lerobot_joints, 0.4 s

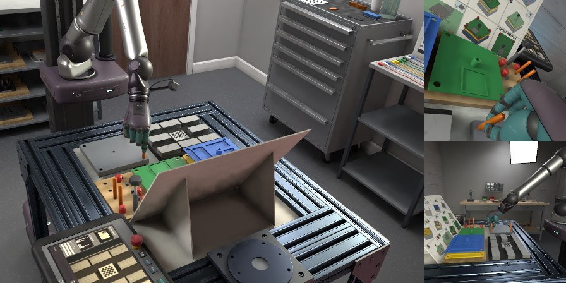R joints -38 31 -35 108 -30 14 65, 585 25 902, 7 -4 -100, 90 -44 8, 0, tips 17 38 123, 19 53 125, 7 45 63, -10 43 56, -22 42 51. Torso joints 616. Base. Camera 1597 -443 1643, -69 49 -53, 53 84 9
{"j1.pos": -38.0, "j2.pos": 30.9, "j3.pos": -35.5, "j4.pos": 107.8, "j5.pos": -30.3, "j6.pos": 13.8, "j7.pos": 65.5, "grip.pos": 0, "thumb_x.pos": 17.1, "thumb_y.pos": 37.7, "thumb_z.pos": 123.4, "index_x.pos": 19.2, "index_y.pos": 52.5, "index_z.pos": 125.0, "middle_x.pos": 6.7, "middle_y.pos": 45.0, "middle_z.pos": 62.7, "ring_x.pos": -10.3, "ring_y.pos": 42.9, "ring_z.pos": 56.2, "little_x.pos": -21.8, "little_y.pos": 41.5, "little_z.pos": 50.7, "t1.pos": 615.6, "forward.pos": 0.0, "left.pos": 0.0, "turn_left.pos": 0.0}

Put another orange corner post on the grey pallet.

{"j1.pos": -38.1, "j2.pos": 30.9, "j3.pos": -35.5, "j4.pos": 108.0, "j5.pos": -30.3, "j6.pos": 13.7, "j7.pos": 65.5, "grip.pos": 17, "thumb_x.pos": 16.4, "thumb_y.pos": 25.5, "thumb_z.pos": 123.5, "index_x.pos": 17.2, "index_y.pos": 68.7, "index_z.pos": 125.3, "middle_x.pos": 6.7, "middle_y.pos": 43.4, "middle_z.pos": 69.9, "ring_x.pos": -10.3, "ring_y.pos": 42.3, "ring_z.pos": 60.4, "little_x.pos": -21.3, "little_y.pos": 39.9, "little_z.pos": 55.3, "t1.pos": 615.6, "forward.pos": 0.1, "left.pos": 0.1, "turn_left.pos": 0.0}
